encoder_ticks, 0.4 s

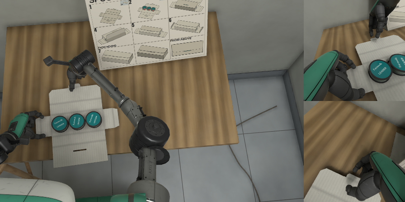R joints 68 12 -67 58 61 -66 43, 592 14 44, -39 28 -88, 92 9 -38, 22, tips 15 21 124, 15 73 125, 6 43 74, -10 40 66, -22 39 59. L joints 14 55 -42 122 13 -44 79, 441 123 28, 12 -45 -88, -99 -12 -7, 37, tips 15 -11 125, 16 -80 126, 6 -45 63, -10 -43 56, -22 -42 51. Torso joints 240. Base. Camera 63 -249 1241, 35 -2 -94, -7 -100 0
2819,2188,1289,2705,2739,1299,2539,22,15,21,124,15,73,125,6,43,74,-10,40,66,-22,39,59,2202,2671,1569,3438,2194,1552,2949,37,15,-11,125,16,-80,126,6,-45,63,-10,-43,56,-22,-42,51,240,0,0,2048

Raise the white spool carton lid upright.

2806,2181,1289,2689,2741,1294,2543,22,16,21,124,14,72,125,6,43,74,-10,40,65,-21,39,59,2175,2669,1582,3450,2140,1561,2972,22,17,-37,120,18,-53,120,6,-45,63,-11,-44,55,-21,-41,51,240,0,0,2048
